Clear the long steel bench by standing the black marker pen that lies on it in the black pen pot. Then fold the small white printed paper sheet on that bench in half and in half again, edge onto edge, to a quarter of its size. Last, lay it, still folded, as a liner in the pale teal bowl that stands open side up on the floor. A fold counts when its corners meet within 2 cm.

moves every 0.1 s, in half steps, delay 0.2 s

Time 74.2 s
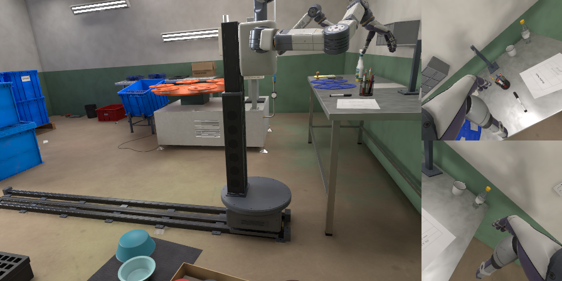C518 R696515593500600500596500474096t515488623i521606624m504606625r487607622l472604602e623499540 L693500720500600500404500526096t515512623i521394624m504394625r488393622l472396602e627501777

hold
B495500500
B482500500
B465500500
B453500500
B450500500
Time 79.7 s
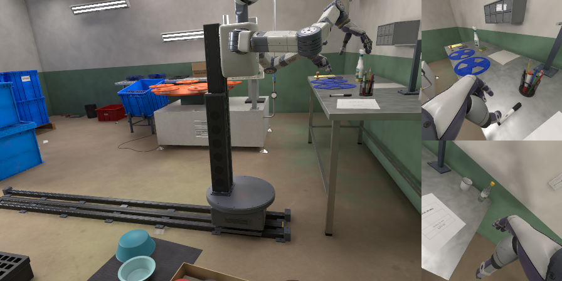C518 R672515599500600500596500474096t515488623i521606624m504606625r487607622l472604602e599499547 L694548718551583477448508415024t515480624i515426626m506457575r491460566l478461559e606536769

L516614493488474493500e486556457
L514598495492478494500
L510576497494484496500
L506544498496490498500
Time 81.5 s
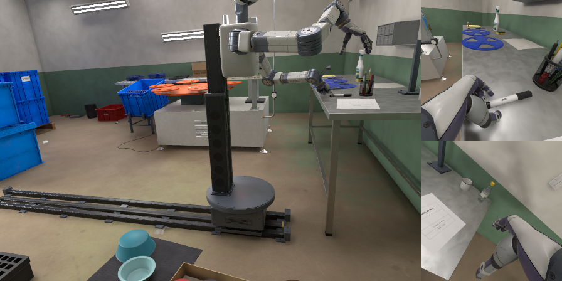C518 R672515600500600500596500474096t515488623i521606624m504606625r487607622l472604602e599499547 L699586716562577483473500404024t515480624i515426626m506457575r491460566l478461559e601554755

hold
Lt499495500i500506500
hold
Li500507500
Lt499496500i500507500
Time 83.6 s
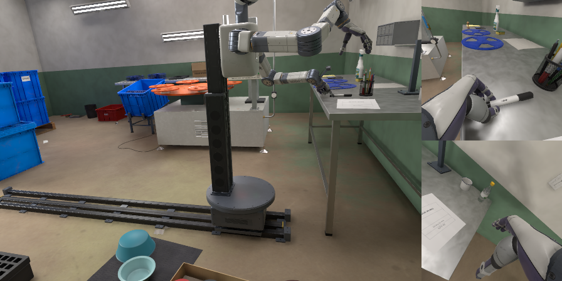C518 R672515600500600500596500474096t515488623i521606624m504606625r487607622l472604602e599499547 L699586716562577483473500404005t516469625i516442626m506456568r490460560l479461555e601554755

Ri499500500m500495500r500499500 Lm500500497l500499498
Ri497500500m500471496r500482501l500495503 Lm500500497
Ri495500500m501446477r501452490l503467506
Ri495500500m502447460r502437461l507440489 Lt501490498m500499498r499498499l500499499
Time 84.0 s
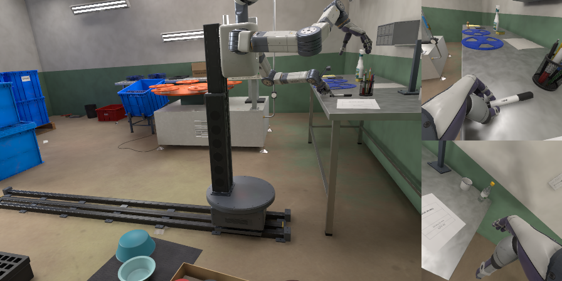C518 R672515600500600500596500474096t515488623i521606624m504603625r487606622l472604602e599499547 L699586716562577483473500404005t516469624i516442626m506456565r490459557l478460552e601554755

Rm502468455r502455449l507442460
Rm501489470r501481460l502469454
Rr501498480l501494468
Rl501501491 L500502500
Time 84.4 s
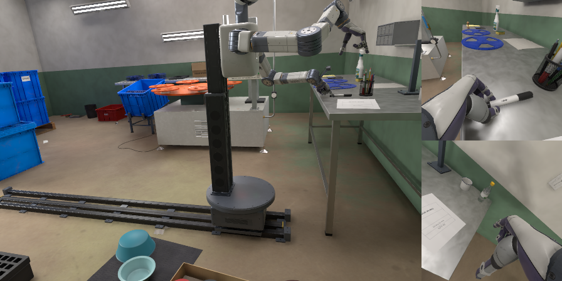C518 R672515600500600500596500474072t515488623i515605624m506545582r489541579l478539581e599499547 L699586716562577483473500404005t516469624i516442626m506455563r490458556l478459551e601554755

Rr500500495l501500498
Rr500500498l500500498 Li502511496
Rl500500498 L500500500t501488497i502513496
R502508500504500498500 L500492500t501486496i502515495
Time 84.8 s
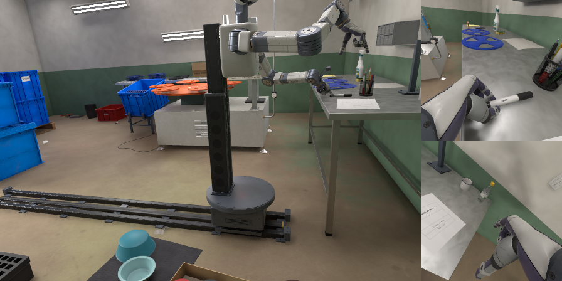C518 R672515600500600500596500474072t515488623i515605624m506544574r490540567l479539562e599499547 L699586716562577483473500404005t516469625i516442626m506455563r490457556l478459551e601554755

R504518502506502498500 L500482500t501488497i502513496e508490506
R508532502512504497500 L502462498504502502500t501490498i502510497
R512544505518506493500 L502448498508506504500
R514554505522508491500 L502440500514512507500t501490497
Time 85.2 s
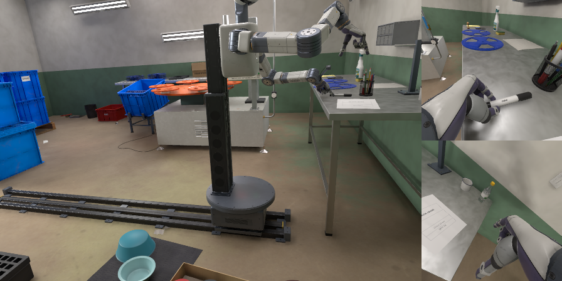C518 R672517600501600503596500473072t515488623i515605624m506544574r490540567l479539560e599501546 L699584716562577483473500404005t516469625i516443626m506455562r490457556l478459551e601553755

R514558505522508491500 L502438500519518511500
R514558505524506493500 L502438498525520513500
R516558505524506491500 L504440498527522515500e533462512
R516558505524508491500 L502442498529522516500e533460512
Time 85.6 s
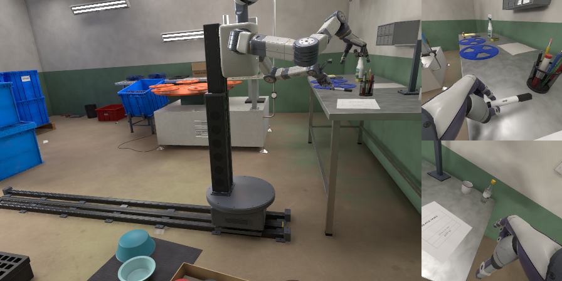C518 R675527602506598517595499468072t515488623i515605624m506544574r490540567l479539560e595509545 L699573716556582486464508407006t516469625i516442626m506455562r490457556l478459551e605549758

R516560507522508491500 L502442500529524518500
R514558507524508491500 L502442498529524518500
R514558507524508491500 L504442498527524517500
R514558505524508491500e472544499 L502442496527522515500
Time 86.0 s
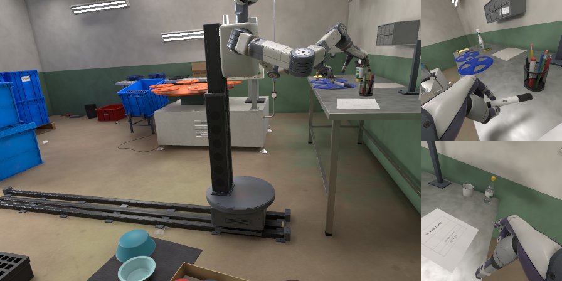C518 R679538603513594532593500464072t515488623i515605624m506544574r490540567l479539560e591519544 L699562716545589495449521416006t516469625i516442626m506455562r490457556l478459551e611542760

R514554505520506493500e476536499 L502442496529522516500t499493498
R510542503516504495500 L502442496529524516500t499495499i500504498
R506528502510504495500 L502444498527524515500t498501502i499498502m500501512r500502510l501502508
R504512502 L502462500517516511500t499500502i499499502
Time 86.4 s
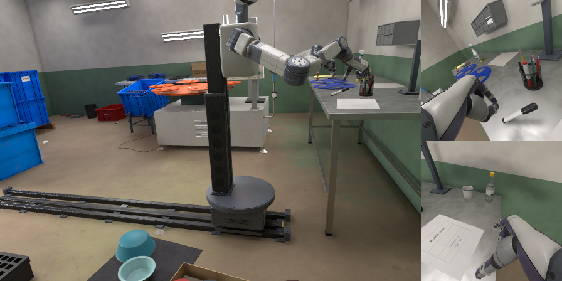C518 R681549605519587545592501460072t515488623i515605624m506544574r490540567l479539560e586528543 L699551716535593506435529430000t516462623i517450624m506455562r490457556l478459551e617535760

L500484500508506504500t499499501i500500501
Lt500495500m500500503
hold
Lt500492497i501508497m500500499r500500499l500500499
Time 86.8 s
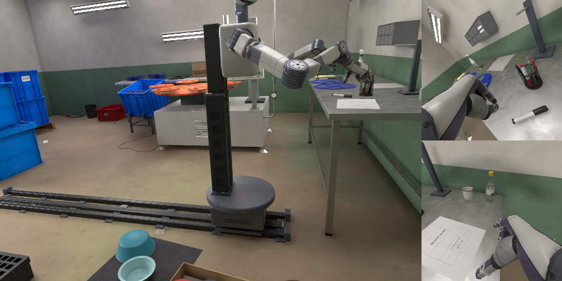C518 R682551605521585548591501458072t515488623i515605624m506544574r490540567l479539560e584531544 L699544716530594513427532440000t515462625i517449626m506456574r490460566l479461559e620530760

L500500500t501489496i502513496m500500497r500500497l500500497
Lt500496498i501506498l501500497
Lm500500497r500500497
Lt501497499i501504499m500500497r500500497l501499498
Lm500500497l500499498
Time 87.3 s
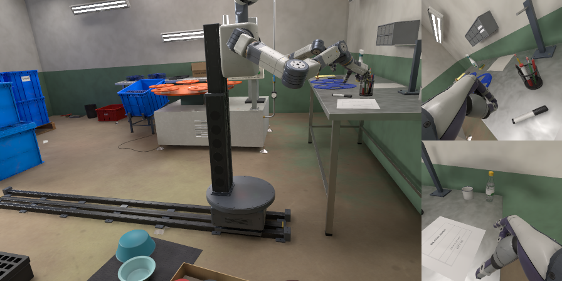C518 R682551605521585547591501458072t515488623i515605624m506544574r490540567l479539560e584531544 L699544716530594513427532440000t515460624i517450625m506456572r490460563l479461557e620531760

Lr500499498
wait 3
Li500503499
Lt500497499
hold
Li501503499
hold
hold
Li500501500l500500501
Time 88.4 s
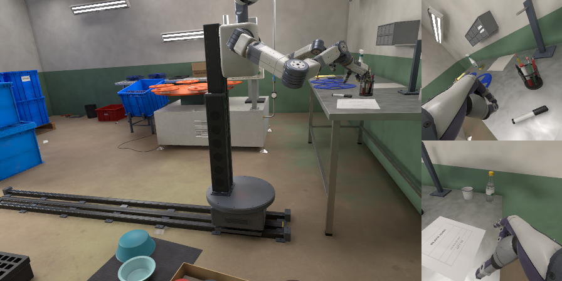C518 R682551605521585547591501458072t515488623i515605624m506544574r490540567l479539560e584531544 L699544716530594513427532440000t515462624i517450625m506456568r490459560l479460555e620531760

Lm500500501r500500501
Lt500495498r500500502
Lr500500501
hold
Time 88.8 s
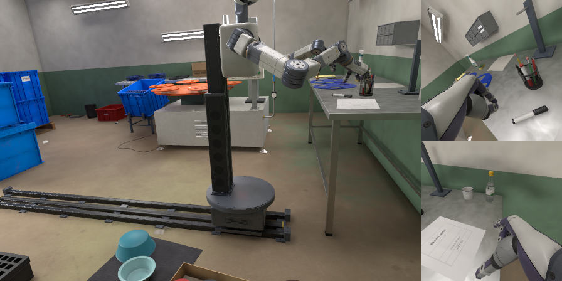C518 R682551605521585547591501458072t515488623i515605624m506544574r490540567l479539560e584531544 L699544716530594513427532440000t515461624i517449625m506456569r490459561l478460555e620531760

Li501503499m500500499r500500499
hold
Ll501500499
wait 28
L502508502496502500500i500503499
L504516506488504499500t500502500i499496500m500500501r500500501l500500501
L507532514478506497500t500513501i498484502m500500504r500501503l501501503
L511542521470508494500t500520501i497476501m500500506r500501505l500501504
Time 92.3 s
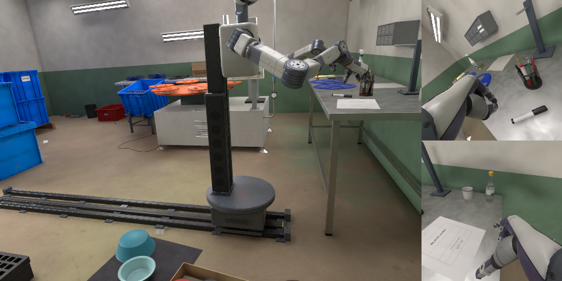C518 R682551605521585548591501458072t515488623i515605624m506544574r490540567l479539560e584531544 L699545716530595512426531440000t515461624i518449626m506456568r490459561l479460555e620531760

L511554523464510492500t500518501i498480500l500501504
L513556523460510492500t500511500l500500502
L513558521460510494500l500500501
L513556519460510494500
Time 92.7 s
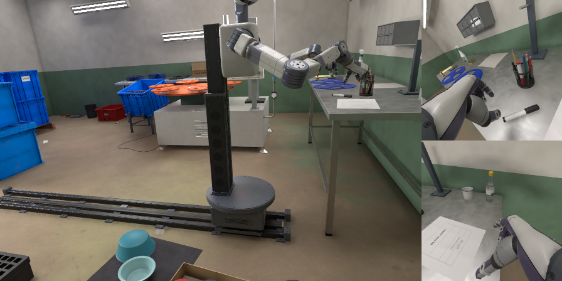C518 R682551605521585548591501458072t515488623i515605624m506544574r490540567l479539560e584531544 L701554719534594491424521439022t514479625i515427626m506456574r490460566l479461559e612532767

L509556516464510494500e456492532
L507554512470508494500t501500500e463496524
L504552506476506495500i500501500e471504515
L502552500478506495500t500499500
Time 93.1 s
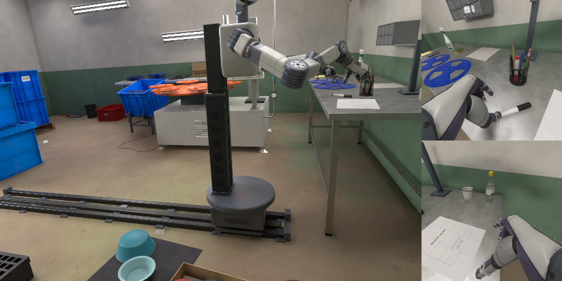C518 R682551605521585548591501458072t515488623i515605624m506544574r490540567l479539560e584531544 L704565721535587466420509440026t515481624i515425626m506456574r490460566l479461560e602531774

L502550498480506495500t500499500
L502546500482504497500
L502536500486502497500
L500524500490502497500
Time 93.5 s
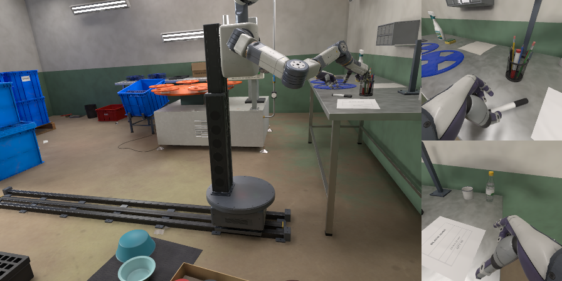C518 R682551605521585548591501458072t515488623i515605624m506544574r490540567l479539560e584531544 L704574721536580452418503443025t515481624i515426626m506456574r490460566l479461560e597533776

L500512500
L500504500
hold
hold
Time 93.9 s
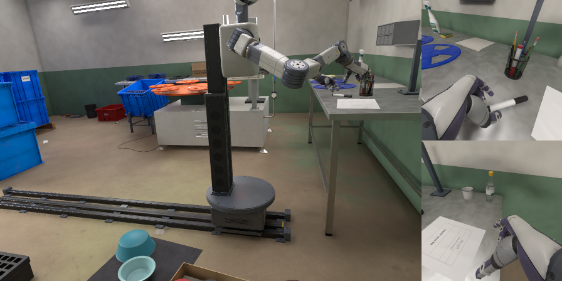C518 R682551605521585547591501458072t515488623i515605624m506544574r490540567l479539560e584531544 L704578721537577447418500443025t515481624i515426626m506456574r490460566l479461560e595535776

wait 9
L500508500
L502518498
L502530496
L504536496
L502532498
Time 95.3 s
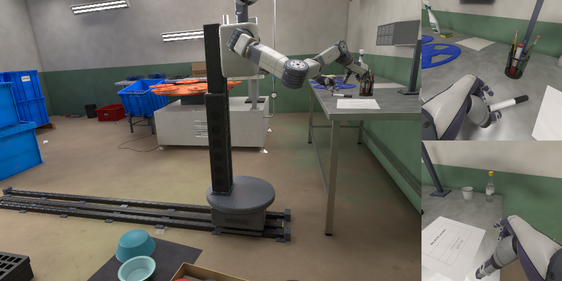C518 R682551605521585547591501458072t515488623i515605624m506544574r490540567l479539560e584531544 L705580721537577447418500443025t515481624i515426626m506456574r490460566l479461560e595536775

L502526498
hold
L500506500
Li500500499
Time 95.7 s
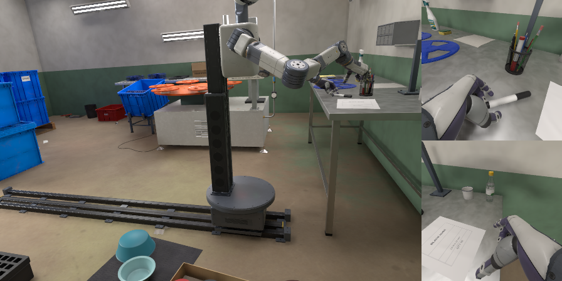C518 R682551605521585547591501458072t515488623i515605624m506544574r490540567l479539560e584531544 L705586720537577447418500443025t515481624i515426626m506456574r490460566l479461560e595540773

Lt499500500
hold
Lt498500500
Lt498495500i500504500
Lt499495500
hold
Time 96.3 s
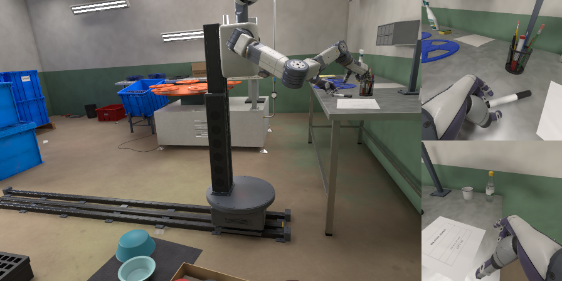C518 R682551605521585547591501458072t515488623i515605624m506544574r490540567l479539560e584531544 L705586720537577447418500443024t516480624i515426625m506456574r490460566l479461560e595540772

Lt499495500i500504501
Lt499495500
Lt498495500i499504500
Lt499495500i500507500
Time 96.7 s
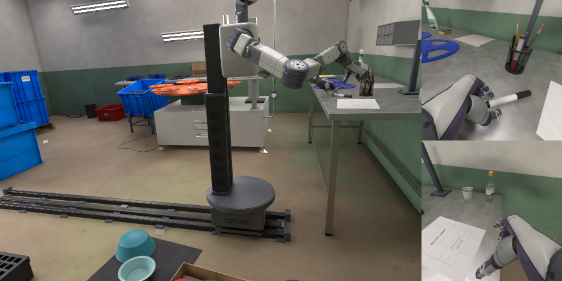C518 R682551605521585548591501458072t515488623i515605624m506544574r490540567l479539560e584531544 L705586720537577447418500443017t517476625i515430626m506456574r490460566l479461560e595540772

Lt499495500i500507500
Lt499495500i501507500
Lt499494499i501508499
Lt499494499i501508499
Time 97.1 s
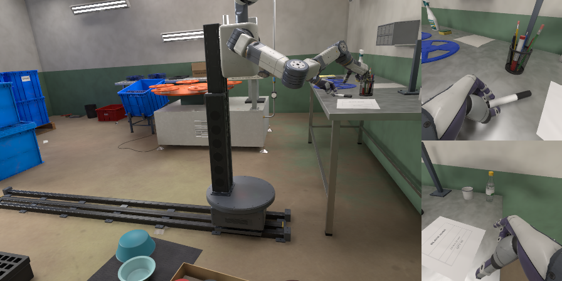C518 R682551605521585548591501458072t515488623i515605624m506544574r490540567l479539560e584531544 L705586720537577447418501443008t516470625i515436626m506456574r490460566l479461560e595540772

Lt499496499i500504499
Lt499489497i501510497m500500498r500500498l500500499
Lt500482494i502516493m500500497r500500497l501500497
Lt500480493i503519493
Lt501480493m500500497r500500497l501499497
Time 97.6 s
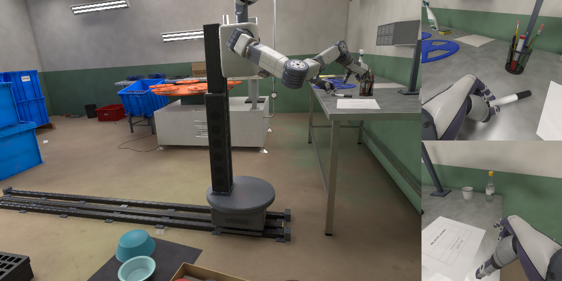C518 R682551605521585548591501458072t515488623i515605624m506544574r490540567l479539560e584531544 L705586720537577447418500443004t516468625i516441626m506456573r490460565l478461559e595540772

Li503519493m500500497r500500497l501500498
Lm500500497l500500498
Lm500500497r500500497l500500498
hold
Lm500500497r500499497l500499498
hold
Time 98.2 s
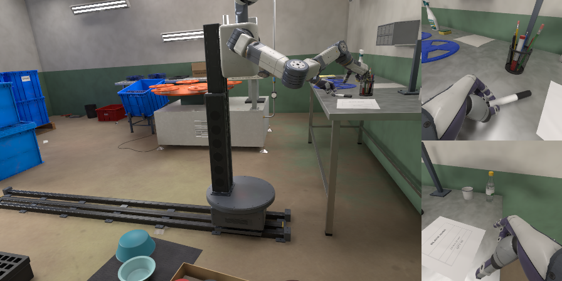C518 R682551605521585548591501458072t515488623i515605624m506544574r490540567l479539560e584531544 L705586720537577447418500443003t517467625i516441626m507456568r490460560l479460554e595540772

Lm500500497r500499498l500499498
hold
Lm500499497r500499499
hold
hold
Lr499499499l500499499
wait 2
L500492500
L500480500
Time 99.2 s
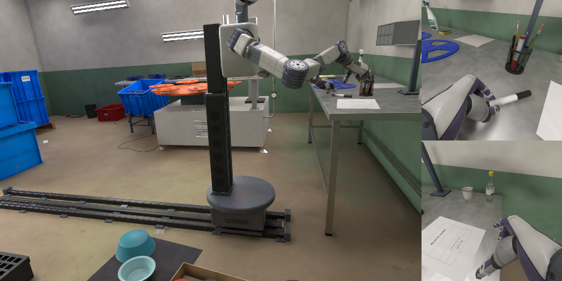C518 R682551605521585548591501458072t515488623i515605624m506544574r490540567l479539560e584531544 L705586720537577447418501443004t517467625i516441626m507455563r490458556l478458551e595540772

L502458500504502500500t500483494i503516494r500499500
L502442500510506503500t500489497i502511497
L502430498520510503500t500491497i502509497e525452517
L500428496528512505500t500490497i501510496e531450514
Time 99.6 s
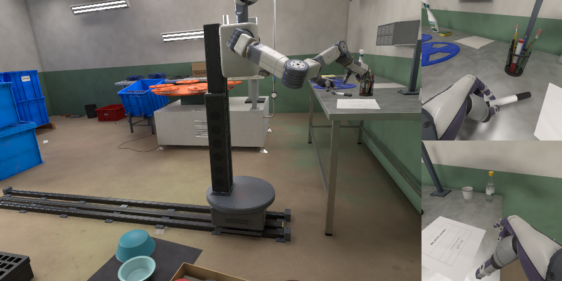C518 R682551605521585547591501458072t515488623i515605624m506544574r490540567l479539560e584531544 L705581720536578448417501444004t516467624i516441626m507455563r490457556l478458551e596538773

L502426496534514506500t500491498i501510497
L502426494536516508500t501488497i501511496
L502428494538516506500t502486496i502513496
L502430494538516506500t502490497i502510497
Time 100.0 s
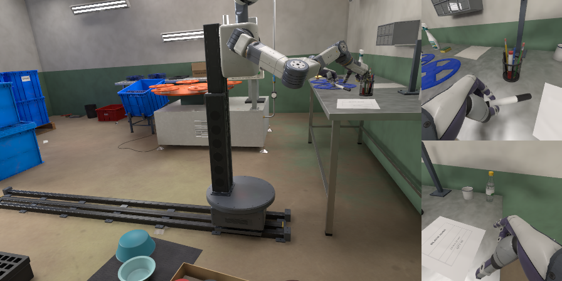C518 R682551605521585547591501458072t515488623i515605624m506544574r490540567l479539560e584531544 L705568720529587461413508452005t515468625i516440626m507455563r490457556l478458551e601529776

L502428496538516506500
L502426494538516508500
L500428494538516508500i501510497
L500428492538516506500
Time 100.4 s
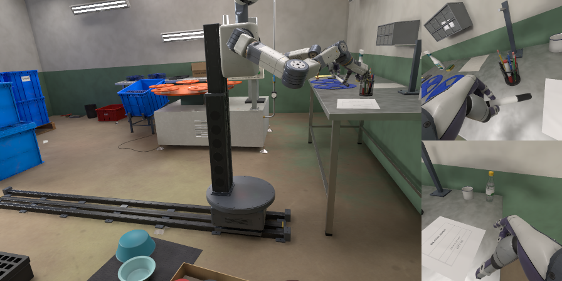C518 R682551605521585547591501458072t515488623i515605624m506544574r490540567l479539560e584531544 L705554720523596482408515464005t516467625i516440626m507455563r490457556l478458551e608524774

L500430494538516506500
L502430494538516506500
L506432494538516508500
L512434493538516508500
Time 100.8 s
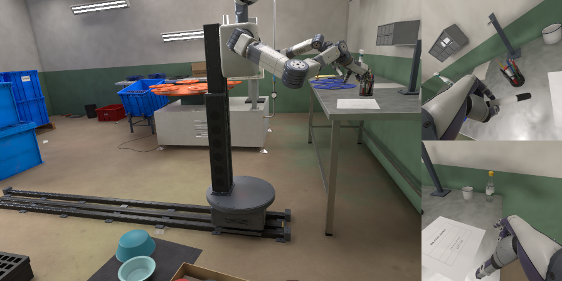C518 R682551605521585547591501458072t515488623i515605624m506544574r490540567l479539560e584531544 L705540719518598505404518479005t516467625i516440626m507455563r490457556l478458551e615521770

L531442486538516506500
L553450481538516506500
L577460476538516506500i502511496
L592464473538516506500t501488497i502513496e564462421
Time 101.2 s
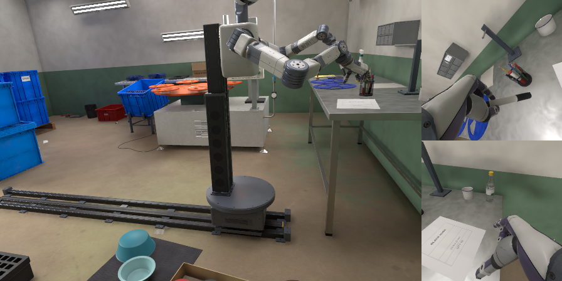C518 R682551605521585547591501458072t515488623i515605624m506544574r490540567l479539560e584531544 L709528719515595528402517494005t516467625i516440626m507455563r490457556l478458551e625516763

L600468471538516506500t502486496i503515495
L602468471538516504500t502484495i503516495
L602470471538516504500t502482494i503518494
L600470471538516504500t502480493i502519492
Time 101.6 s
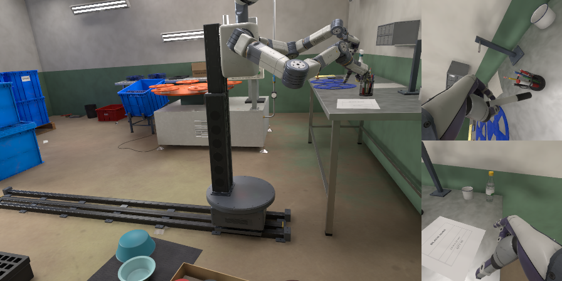C518 R682551605521585547591501458072t515488623i515605624m506544574r490540567l479539560e584531544 L727520714514586549401511509004t516467625i516441626m507455563r490457556l478458551e637510748

L597470473536516504500
L589474474534516504500
L569480481526512501500
L547488486518510501500
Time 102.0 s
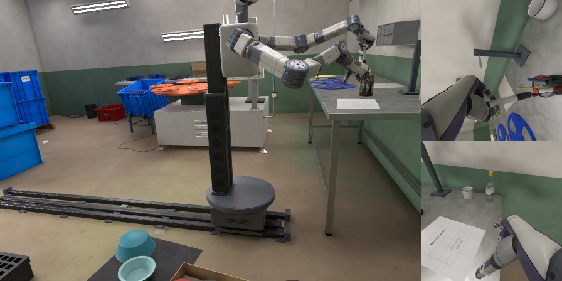C518 R682551605521585547591501458072t515488623i515605624m506544574r490540567l479539560e584531544 L746514710517572567402503521004t516467625i516441626m507455563r490457556l478458551e646500727

L526494495
hold
Lt502486496i502513496
Lt501491497i501509497
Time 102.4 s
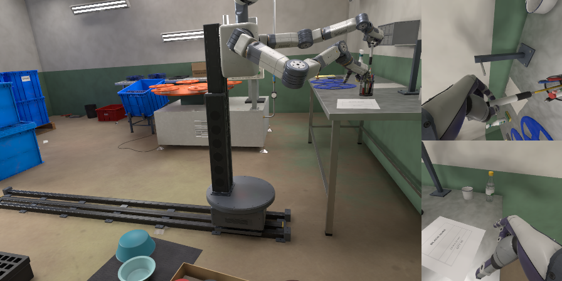C518 R682551605521585547591501458072t515488623i515605624m506544574r490540567l479539560e584531544 L754511708519564574403499526004t516467625i516441626m507455563r490457556l478458551e648493712

hold
hold
Lt501490497
hold
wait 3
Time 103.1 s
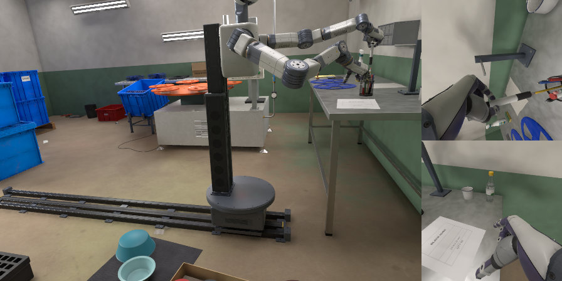C518 R682551605521585547591501458072t515488623i515605624m506544574r490540567l479539560e584531544 L755511708520565574404500526005t516468624i516441626m507455563r490457556l478458551e648493712

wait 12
R502506502 L500510498
R506512506 L500524498
R511524513 L498546500
R515532515 L498564500
R519540519 L498578500
R521544521 L498582500
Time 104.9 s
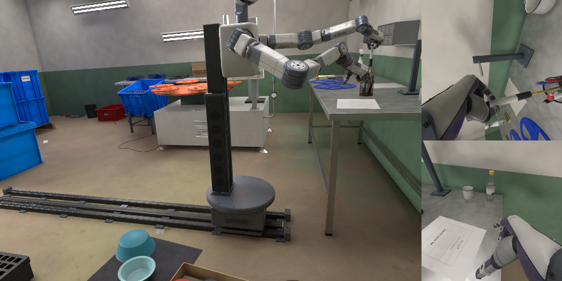C518 R683553606521585547591501458072t515488623i515605624m506544574r490540567l479539560e585532545 L754515707520565574404500527005t516468624i516441626m507455563r490457556l478458551e648496713

R521546521 L498578500
R521544521 L498574500
R521542521 L496568500
R517538519 L496562500e494524506
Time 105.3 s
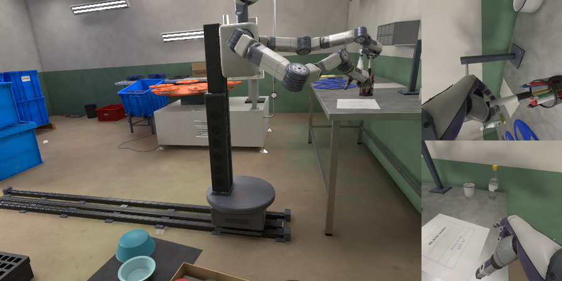C518 R687561610521585548591501459072t515488623i515605624m506544574r490540567l479539560e587535550 L754530707520564574404500526005t516468624i516441626m507455563r490457556l478458551e647504714

R513530515 L496554502
R510518508 L496552504
R504508504 L496544502
L498538500
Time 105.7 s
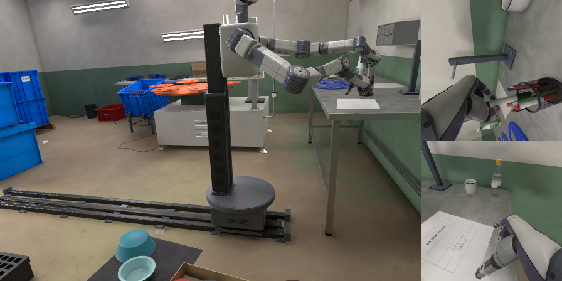C518 R691569614521585548591501459072t515488623i515605624m506544574r490540567l479539560e589538555 L753543708520564574404500526005t516468624i516441626m507455563r490457556l478458551e646509715

L500524498
L500516500
hold
hold
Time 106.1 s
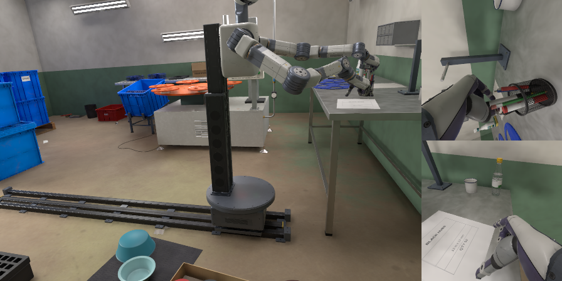C518 R691570615521585548591501458072t515488623i515605624m506544574r490540567l479539560e589539555 L753550708520564574404500526005t516468624i516441626m507455563r490457556l478458551e646513714

L500500500
hold
hold
hold
hold
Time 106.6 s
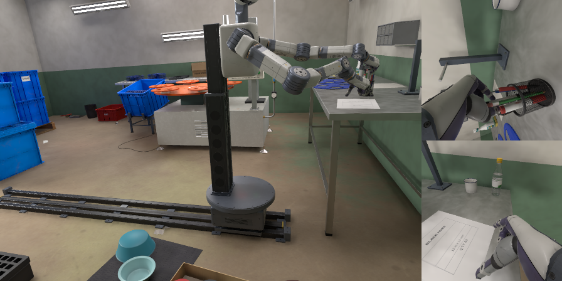C518 R691570614521585547591501458072t515488623i515605624m506544574r490540567l479539560e589539555 L753551708520565574404500526005t516468624i516441626m507455563r490457556l478458551e646513714

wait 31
Lt502490497
Lt502490498i501508498
Lt501495499i501504499
Lt499500500i500499500
Lt499503500i500498500
Lt499505500i499496500
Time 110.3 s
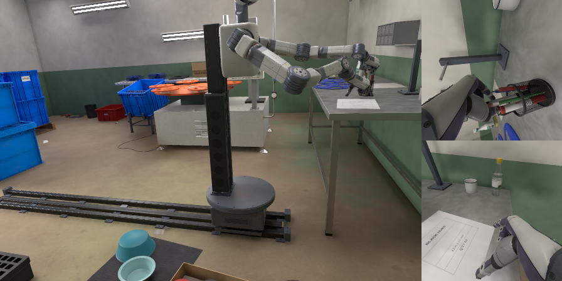C518 R691570614521585547591501458072t515488623i515605624m506544574r490540567l479539560e589539555 L753551708520565574404500526005t517467625i515440626m507455563r490457556l478458551e646513714

Lt499510499i499490499m500501503r500501502l500501502
Lt499507499i499491499m500501504r500503504l500501503
Lt499504500i500494500m500501508r500502506l501502506
Li500499500m500501507r500501504l501501504
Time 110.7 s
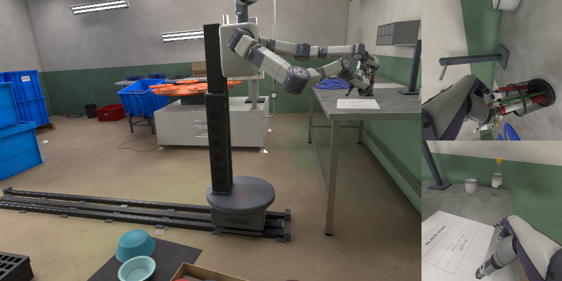C518 R691570614521585548591501458072t515488623i515605624m506544574r490540567l479539560e589539555 L753551708520565574404500526012t516473625i515435626m507455563r490457556l478458551e646513714

Lm499500506r500500502
Lm500501503r500500502l500500502
Lm500500502r500500502
Lm500500502r500500502
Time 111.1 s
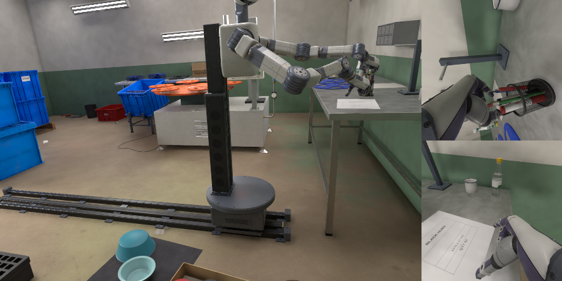C518 R691570614521585547591501458072t515488623i515605624m506544574r490540567l479539560e589539555 L753551708520565574404500526019t515477625i515430625m507457572r490459562l478460556e646513714

L500498500r500500502l500500502
Lr500500502
L500496500
L498494498r500500501l501501501
